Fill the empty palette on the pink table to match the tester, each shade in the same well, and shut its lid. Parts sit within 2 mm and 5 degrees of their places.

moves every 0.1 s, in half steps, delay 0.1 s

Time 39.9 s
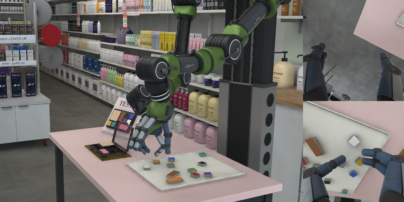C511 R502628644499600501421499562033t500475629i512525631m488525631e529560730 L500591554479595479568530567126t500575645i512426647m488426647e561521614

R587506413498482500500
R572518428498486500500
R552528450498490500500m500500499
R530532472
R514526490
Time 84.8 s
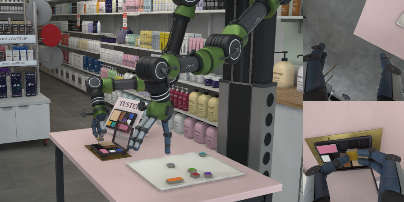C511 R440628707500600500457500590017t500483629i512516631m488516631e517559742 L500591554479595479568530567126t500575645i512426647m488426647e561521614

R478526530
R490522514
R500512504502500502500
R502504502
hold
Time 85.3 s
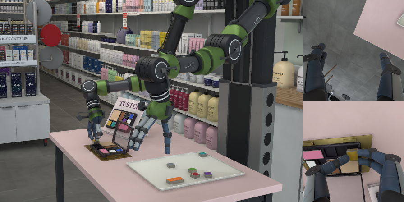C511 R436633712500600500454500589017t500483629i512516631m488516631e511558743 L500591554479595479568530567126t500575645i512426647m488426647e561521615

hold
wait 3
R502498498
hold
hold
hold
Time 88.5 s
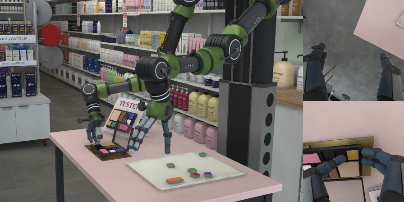C511 R436637712500600500454500589034t500474630i512525631m488525631e510557742 L500591554479595479568530567126t500575645i512426647m488426647e561521614

R518454480
R538448460500498500500
R562458434500494500500
R583474415500492500500
R595488403500492498500
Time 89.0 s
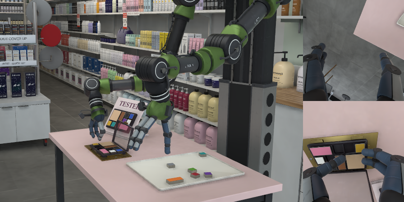C511 R440629706500600500453500588034t500474630i512526631m488525630e516559742 L500591554479595479568530567126t500575645i512426647m488426647e561521614

R601498397500492498500
R601500395498492500500
R603500397498492500500
R605498399498492500500
R607498401498492500500
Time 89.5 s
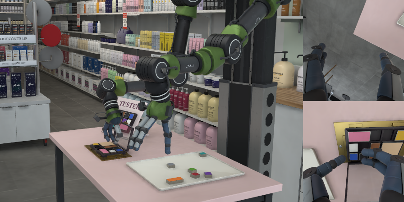C511 R460628685500600501448499585034t500474630i512526631m488525630e527561741 L500591554479595479568530567126t500575645i512426647m488426647e561521614

R613498405498492498500
R615498407498492498500
R617498411498492498500
R619500415498492500500
R619500417498492500500
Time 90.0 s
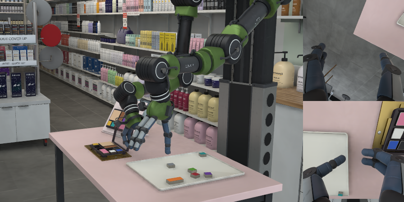C511 R483628664500600501443499582034t500474630i512526631m488525630e533562741 L500591554479595479568530567126t500575645i512426647m488426647e561521614

R621500419498490500500
R619498419498490498500
R619496419498492498500
R617496417498492498500
R619498417498492500500
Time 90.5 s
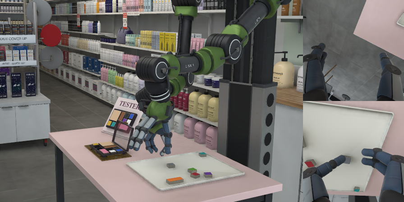C511 R508628647500600501438499578034t500474630i512526631m488525630e534561739 L500591554479595479568530567126t500575645i512426647m488426647e561521614

R617500417498492500500
R617500419498492500500
R607506425498492498500
R588516437
R564528454498496498500
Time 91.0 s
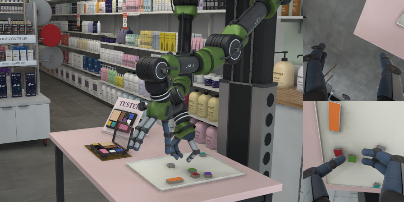C511 R532628630499600501433499575034t500474630i512526631m488525630e535560727 L500591553479595479568530567126t500575645i512426647m488426647e561521614

R538534474
R518530490
hold
hold
hold
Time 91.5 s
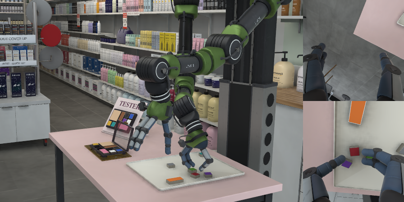C511 R541634623500600500432500573034t500474630i512526631m488525630e536558721 L500591553479595479568530567126t500575645i512426647m488426647e561521614

hold
hold
hold
R500500504
hold
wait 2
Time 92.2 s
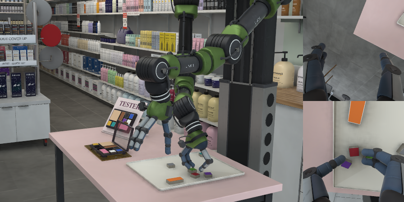C511 R541634624500600500432500573034t500474630i512526631m488525630e536558721 L500591553479595479568530567126t500575645i512426647m488426647e561521614

R500506502
R500514502
R500520502
R500520502
R502516502
R500512502
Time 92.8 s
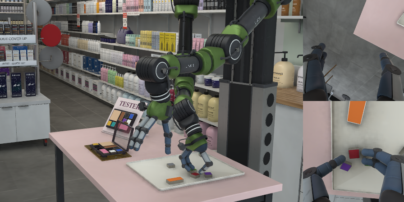C511 R541637624500600500432500573034t500474630i512526631m488525630e536558720 L500591553479595479568530567126t500575645i512426647m488426647e561521614

R502508502
R500504502
hold
hold
hold
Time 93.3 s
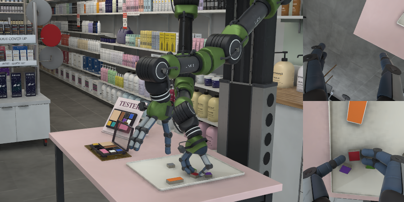C511 R541639624500600500432500573034t500474630i512526631m488525630e536558719 L500591553479595479568530567126t500575645i512426647m488426647e561521614

Rt500508500i500491499m500492500
Rt500512500i500487499m500488500
Rt500511500m500489500
Rt500502499i500499499m500499499
Rt500501498i500499498m500499498
Rt500502497
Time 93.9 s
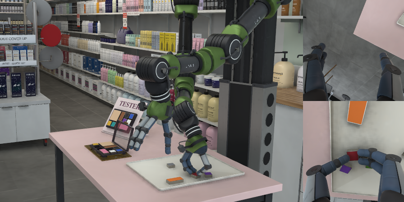C511 R541639623500600500432500573017t500483629i512517631m488517631e536558719 L500591554479595479568530567126t500575645i512426647m488426647e561521614

Rt500505498i500496499m500496499
R502496502i500495499
R500484504m500495499
R498466506t500505498m500495498
R484448514
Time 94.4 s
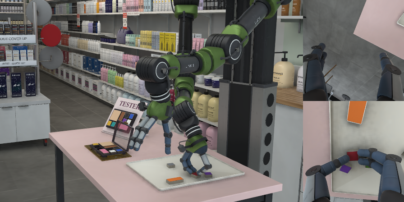C511 R541638624500600500432500573017t500483629i512517631m488517631e536558720 L500591553479595479568530567126t500575645i512426647m488426647e561521614

R462438528500502500500
R436446550500506500500
R412464567500508500500
R395484579502508500500
R389496585502508500500
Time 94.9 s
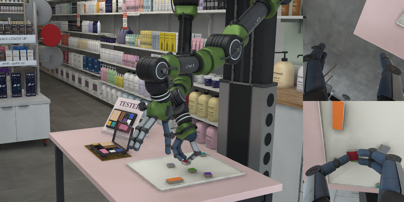C511 R530628632500600499434501575017t500483629i512517631m488517631e535560728 L500591553479595479568530567126t500575645i512426647m488426647e561521614

R387500585502508502500
R387500587500510502500
R385500585500510502500
R385498585500510502500
R385500585502508502500
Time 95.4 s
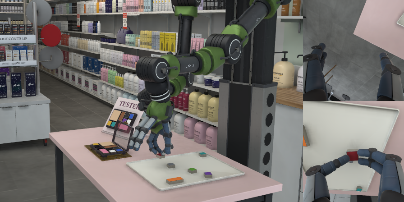C511 R506628649500600499440501580017t500483629i512517631m488517631e535562740 L500591554479595479568530567126t500575645i512426647m488426647e561521614

R385498585502508502500
R385500587502508500500
R385500587502510500500
R385500587500510500500
R385500587502510502500
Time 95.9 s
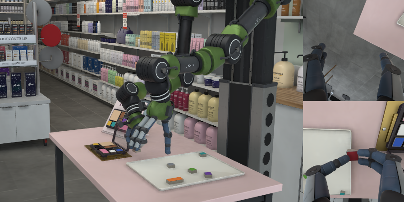C511 R482628667501600500445501583017t500483629i512517631m488517631e533562742 L500591554479595479568530567126t500575645i512426647m488426647e561521614

R387500589502508502500
R387498589502508502500
R391498589502508502500
R391498587502510502500
R401504581502508502500
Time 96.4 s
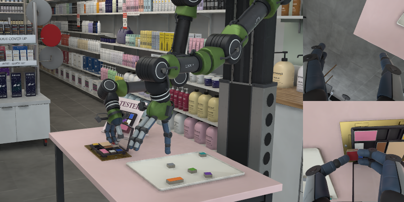C511 R458628685501600499450501587017t500483629i512517631m488517631e526561741 L500591554479595479568530567126t500575645i512426647m488426647e561521614

R416512569502508502500
R440522552
R464528532
R486524516500502500500
R496514506
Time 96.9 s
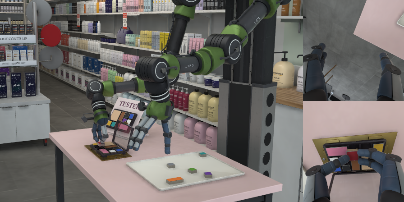C511 R443632697500600500454500589017t500483629i512517631m488517631e516559740 L500591554479595479568530567126t500575645i512426647m488426647e561521614

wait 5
R502498500
hold
hold
R502502500
R502508500
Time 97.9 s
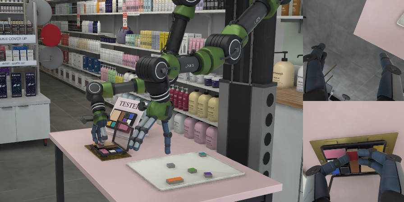C511 R443633697500600500454500589017t500483629i512517631m488517631e515559740 L500591554479595479568530567126t500575645i512426647m488426647e561521614

R502510500
R502510500
R500510500
R502508500
R502508500
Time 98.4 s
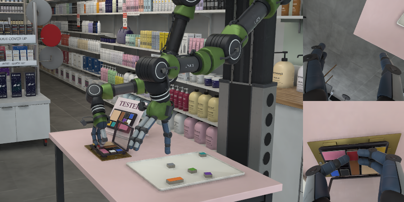C511 R443635697500600500454500589017t500483629i512517631m488517631e515559740 L500591554479595479568530567126t500575645i512426647m488426647e561521615

hold
R502502502
hold
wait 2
Rt500504498i500496498m500497498
R502498500t500501499i500499499m500499499
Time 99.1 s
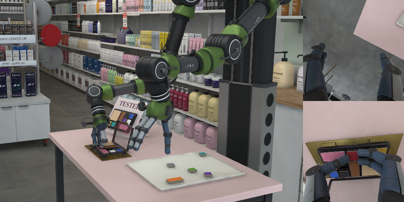C511 R443637697500600500454500589017t500483629i512517631m488517631e515559740 L500591554479595479568530567126t500575645i512426647m488426647e561521614

Rt500499500i500501500m500501500
Rt500498500i500502500m500502500
Rt500496500i500504500m500504500
Rt500492500i500508500m500508500
hold
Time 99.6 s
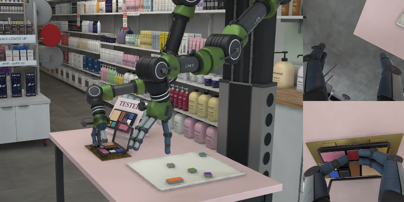C511 R443637697500600500454500589022t500480629i512519631m488520631e515559740 L500591554479595479568530567126t500575645i512426647m488426647e561521614

hold
hold
hold
R502496500
R504480498
R510462494500498500500
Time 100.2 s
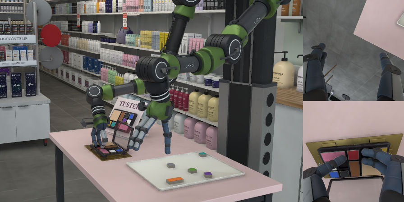C511 R443636697500600500454500589034t500474629i512525631m488525631e515559740 L500591554479595479568530567126t500575645i512426647m488426647e561521614

R532450480500490500500
R556452462500480500500
R582468443500470500500
R600482429500466500500
R611494423500464500500
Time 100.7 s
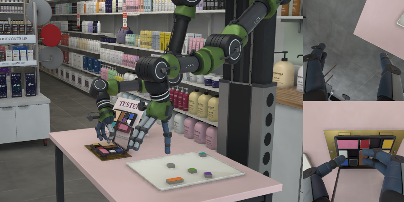C511 R452628690500600500444500583034t500474629i512525631m488525631e520560740 L500591554479595479568530567126t500575645i512426647m488426647e561521615

R615498421500462500500
R617500421500462500500
R619502423500462498500
R619500425498462498500
R618500427498462498500
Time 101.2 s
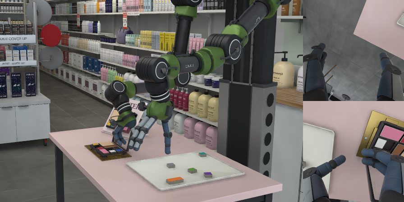C511 R476628674499600501424499565034t500474629i512525631m488525631e529561740 L500591554479595479568530567126t500575645i512426647m488426647e561521614

R618498427498462498500
R616496427498462498500
R619496425498462498500
R617496425498462500500
R619498425500462500500
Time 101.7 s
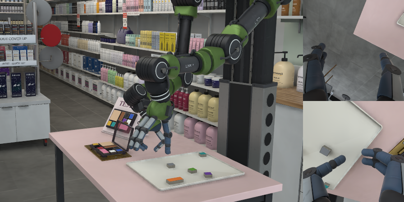C511 R501628658500600500409499541034t500474629i512525631m488525631e532561738 L500591554479595479568530567126t500575645i512426647m488426647e561521614

R618498427500462498500
R618498429500462498500
R618498429498462498500
R618498429498462498500
R618498429498462498500
